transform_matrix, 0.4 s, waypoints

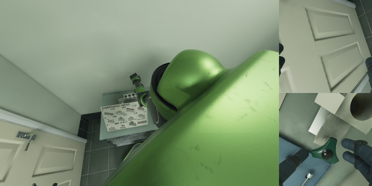R 449 -545 119, 0 -1 -100, 100 -3 0, 53, tips 0 -36 145, 12 34 146, -12 35 146. L 427 422 208, 68 18 -71, -68 -18 -71, 126, tips 0 75 145, 12 -74 147, -12 -74 147. Base. Head -52 55. Camera 78 -58 1014, 35 -45 -82, -79 -61 0
right matrix: 0.030 1.000 -0.005 0.449 1.000 -0.030 -0.005 -0.545 -0.006 -0.004 -1.000 0.119; gripper: 0.053; thumb: 0.000 -0.036 0.145; index: 0.012 0.034 0.146; middle: -0.012 0.035 0.146
left matrix: 0.259 -0.682 0.684 0.427 -0.966 -0.183 0.184 0.422 0.000 -0.708 -0.706 0.208; gripper: 0.126; thumb: 0.000 0.075 0.145; index: 0.012 -0.074 0.147; middle: -0.012 -0.074 0.147
base: 0.000 0.000 0.000
head: -0.909 0.959

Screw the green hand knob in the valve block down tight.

right matrix: 0.030 1.000 -0.004 0.449 1.000 -0.030 -0.005 -0.545 -0.005 -0.004 -1.000 0.128; gripper: 0.055; thumb: 0.000 -0.037 0.145; index: 0.012 0.035 0.146
head: -0.907 0.959
